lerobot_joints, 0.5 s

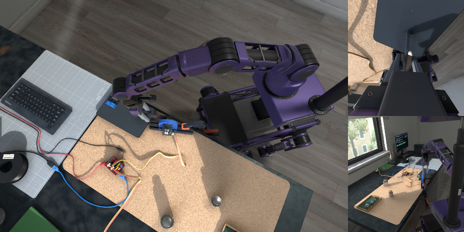R joints 2 61 -7 57 11 77 13, 613 -35 59, -25 11 -96, -39 -92 0, 32. Torso joints 55. Camera 603 351 1020, -10 -34 -93, -96 27 0
{"j1.pos": 2.1, "j2.pos": 61.1, "j3.pos": -7.1, "j4.pos": 57.3, "j5.pos": 11.1, "j6.pos": 77.4, "j7.pos": 12.9, "grip.pos": 40, "t1.pos": 55.0}

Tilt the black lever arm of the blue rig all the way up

{"j1.pos": 2.1, "j2.pos": 61.2, "j3.pos": -7.1, "j4.pos": 57.5, "j5.pos": 11.1, "j6.pos": 77.1, "j7.pos": 12.7, "grip.pos": 20, "t1.pos": 55.0}
